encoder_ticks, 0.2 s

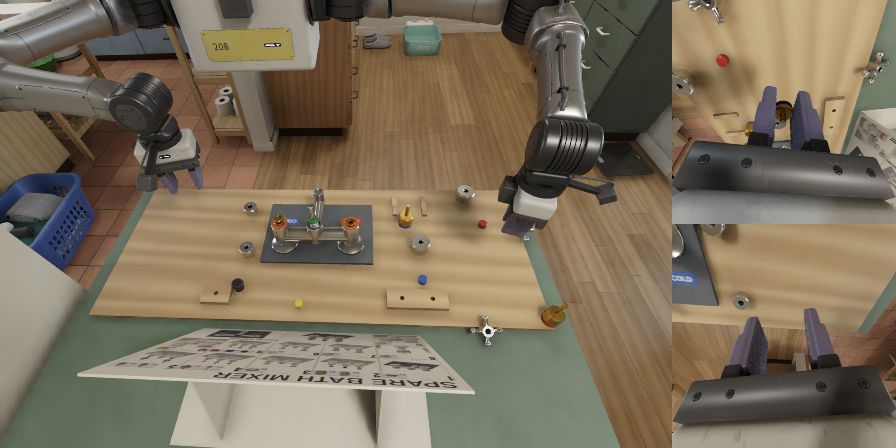R joints 93 33 -99 120 -92 82 -108, 418 -92 1029, 0 0 -100, 25 -97 0, 40. L joints 95 72 -107 86 92 -78 84, 501 540 999, -1 0 -100, 94 -33 -1, 18. Torso joints 379. Base. Camera 889 252 1485, -62 -6 -78, -4 100 -5
3102,2423,920,3414,1005,2985,825,40,3130,2867,826,3022,3100,1161,2999,18,379,0,0,2048

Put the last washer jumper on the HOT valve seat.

3102,2422,920,3414,1005,2985,825,40,3135,2868,838,3079,3091,1148,2954,14,379,0,0,2048
